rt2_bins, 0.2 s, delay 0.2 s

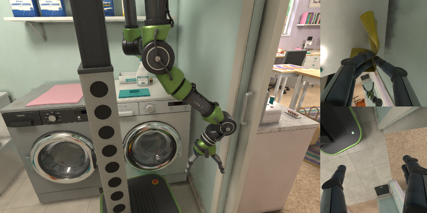R 253 -287 731, 7 -3 -100, 94 -34 8, 126, tips 0 -75 146, 12 74 147, -12 74 147. L 402 417 978, 29 -32 -90, 87 -30 38, 0, tips 0 7 146, 12 -7 148, -12 -6 147. Base. Camera -101 -761 1282, 29 87 -41, 95 -33 -2

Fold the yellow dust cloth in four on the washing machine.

0 128 128 128 128 128 128 0 128 128 128 128 128 128 128 128 128 129 128 128 138 130 131 255 128 128 128 128 128 128 128 128 128 128 128 128
